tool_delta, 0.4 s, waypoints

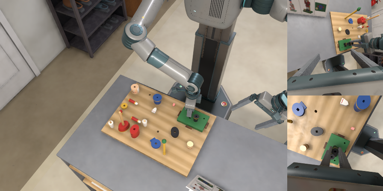R 156 1165 694, 0 100 0, 26 -1 96, 25. L 377 1002 559, -44 88 19, -75 -47 46, 128. Base. Camera 2101, -6 82 57, 100 7 0

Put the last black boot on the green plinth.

R495500516501501500490 L500500500 B500500500
